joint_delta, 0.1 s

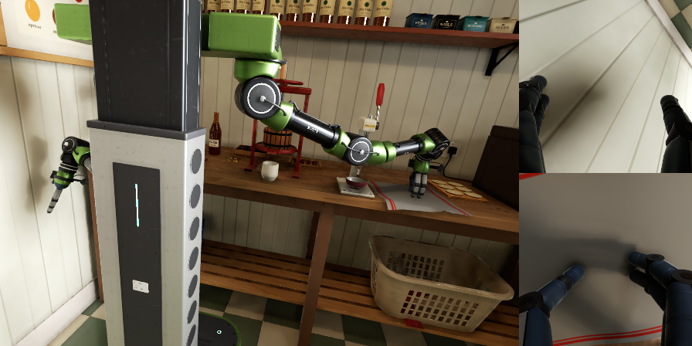R joints 65 63 41 34 -83 120, 440 -856 927, -1 -1 -100, -100 6 1, 52, tips 0 -34 146, 12 34 147, -12 35 147. L joints 73 -11 127 -28 -112 -36, 136 601 778, 9 61 -79, -75 -48 -46, 126, tips 0 75 145, 12 -74 147, -12 -74 147. Torso joints 504. Camera -713 -379 1263, 94 15 -29, 19 -98 10

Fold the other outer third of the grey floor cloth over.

R501497498500504509495t500506499i500496499m500497500 L499500501499499500500
